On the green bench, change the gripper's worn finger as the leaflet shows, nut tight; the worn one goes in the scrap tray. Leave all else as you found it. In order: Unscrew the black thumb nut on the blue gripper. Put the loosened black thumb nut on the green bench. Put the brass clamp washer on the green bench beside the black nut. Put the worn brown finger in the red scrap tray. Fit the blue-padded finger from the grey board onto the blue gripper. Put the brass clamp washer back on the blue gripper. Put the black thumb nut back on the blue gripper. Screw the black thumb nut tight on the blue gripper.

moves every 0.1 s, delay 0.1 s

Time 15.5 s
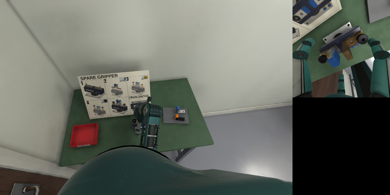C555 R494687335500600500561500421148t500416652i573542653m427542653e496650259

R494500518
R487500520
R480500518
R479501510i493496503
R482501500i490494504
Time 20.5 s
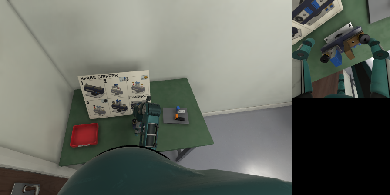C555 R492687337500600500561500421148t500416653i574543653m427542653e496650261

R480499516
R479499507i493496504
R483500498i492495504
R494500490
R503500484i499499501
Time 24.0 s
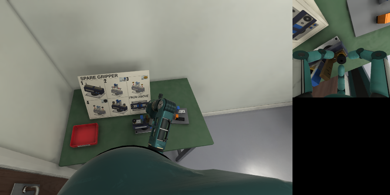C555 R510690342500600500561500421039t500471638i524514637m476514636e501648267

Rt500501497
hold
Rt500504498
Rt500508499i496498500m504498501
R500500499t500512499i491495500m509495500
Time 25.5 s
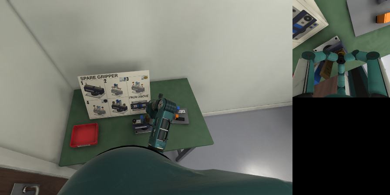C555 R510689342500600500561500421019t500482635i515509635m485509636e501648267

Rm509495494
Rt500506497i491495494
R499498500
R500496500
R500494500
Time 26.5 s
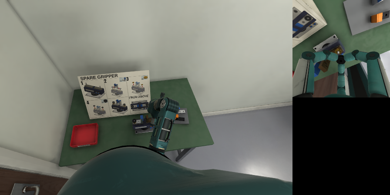C555 R513685339500600500561500421018t500482635i515508635m485509635e502648266

R533514474
R530521477
R523530482
R515535489499500499500
R507537495
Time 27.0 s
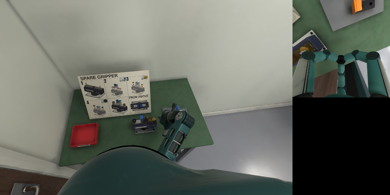C555 R529695328500600500561501421018t500482635i515508635m485509635e503650260

R503534498i492496495
R502528499
R501520500
R500513500
R500509500
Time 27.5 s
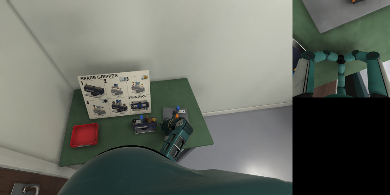C555 R531712326500600499561499421018t500482635i515508635m485509635e504650259

R499505500
R500502500
hold
hold
R500500501
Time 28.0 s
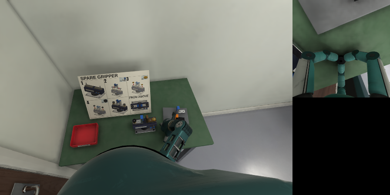C555 R531714326500600500561500421018t500482635i515508635m485509635e504650259

hold
hold
hold
R500500500
hold
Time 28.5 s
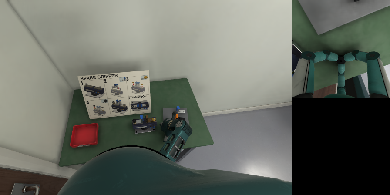C555 R531714326500600500561500421018t500482635i515508635m485509635e504650259

hold
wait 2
Rt500503498i496498498m505497497
Rt500500499i499500500m501500500
Rt500499500i501500500m499500500
Rt500498500i501501500m499501500
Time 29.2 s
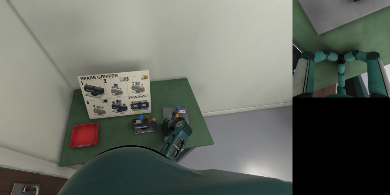C555 R531714326500600500561499421019t500481635i515509636m485509636e504650259

Rt500498500i502501499m498501499
Rt500497500i502501499m498501500
Rt500497500i503502499m497502500
Ri503502500
Rt500499501i503502501m497502501
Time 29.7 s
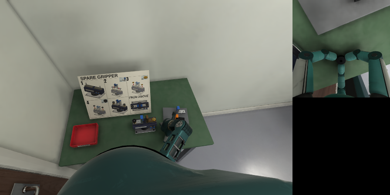C555 R531714326500600500561499421026t500478635i518510635m482510636e504650259

Rt500499501
R500499500
R499498499
R499495499
R499490500
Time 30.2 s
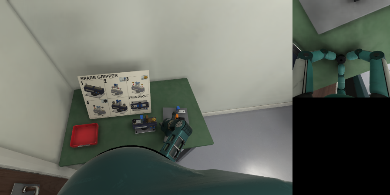C555 R531713326500600500561499421031t500476636i521512636m479512636e503650258

R499484501i500500501
R499478500
R499472500
R498466501
R494463505
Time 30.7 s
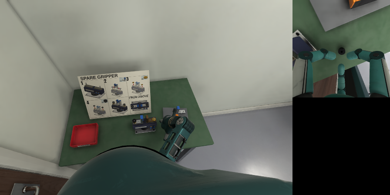C555 R530702326501600500561500421032t500476636i521512637m479512636e503650258

R488464510
R480469517
R472475523
R467482526
R466489526
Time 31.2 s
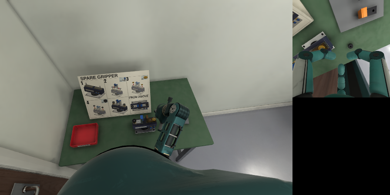C555 R520685334501600500561499421032t500476636i521512637m479512636e503649264

R473499521
R484512512
R493518504
R499517500
R501513500
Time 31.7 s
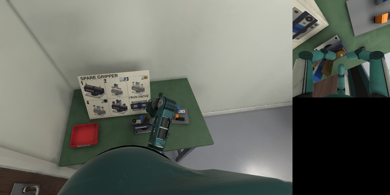C555 R510688342501600499561499421032t500476636i521512637m479512636e501648268

R500509500
R500507499
R500505499
hold
hold
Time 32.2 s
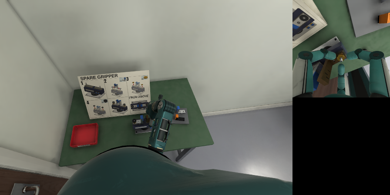C555 R510692342500600500561499421032t500476636i521512637m479512636e501648266

R500500500
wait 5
R500500501
hold
hold
hold
Rt500505501i495497500m504498500
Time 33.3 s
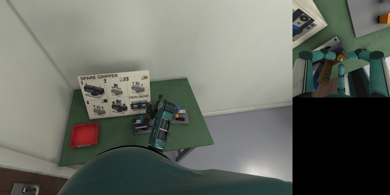C555 R510693342500600500561499421032t500476636i521512637m479512636e501648267

hold
Ri495497500m504497500
Rt500504500i495497500m504497500
Rt500504500i495497500m504498500
Rt500504500i495497500m504497500
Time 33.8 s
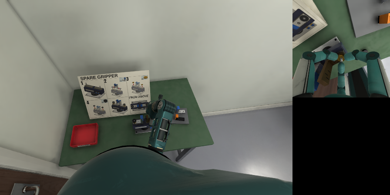C555 R510693342500600500561499421019t500482637i514508637m484509637e501648267

Rt500504500i495497500m504497500
Rt500505499i499500499m500500499
Rt500502498i496498497m504498497
Rt500504495i492496493m507496494
Rt500506495i489494492m510494493
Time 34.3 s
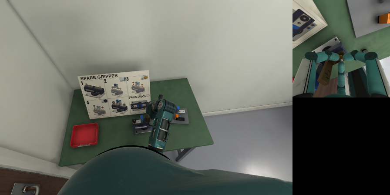C555 R510692342500600500561499421015t500485637i513508638m485509637e501648267

hold
Rt500506496
hold
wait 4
R500498500
R500495499
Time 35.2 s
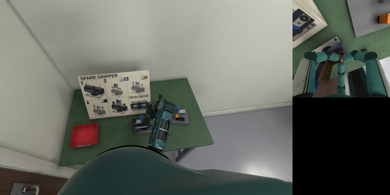C555 R510692342500600500561499421015t500485637i513507637m485509637e501648267

R500490500
R501487500
R505489498500504500500
R512495496500509500500
R523506494500513500500
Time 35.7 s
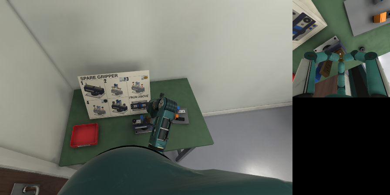C555 R512687341500600500558499418015t500485637i513507637m485509637e501648267

R530515493500516500500
R529520493500518500500
R525522494501517500500
R520529495501510499500
R515536496500503499500
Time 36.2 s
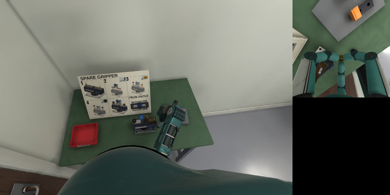C555 R526697338499600500531500405015t500485637i513507637m485509637e502649263

R509534497
R504528499t500505497i489495492m511495493
R500520500i489495492m511495493
R499512500i489495492m511495493
R499507500t500504497i490496493m510496494
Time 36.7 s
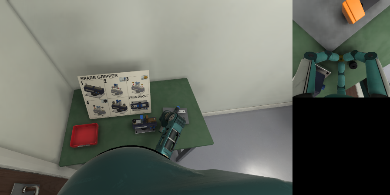C555 R529712337500600500530500405015t500485637i513507637m485508637e503649262

R499505500t500503498i491496494m508497495
Ri491496494m508497495
R500502500t500504498i490496493m509496494
Ri489495492m510496493
Rt500505497i488495491m511495492
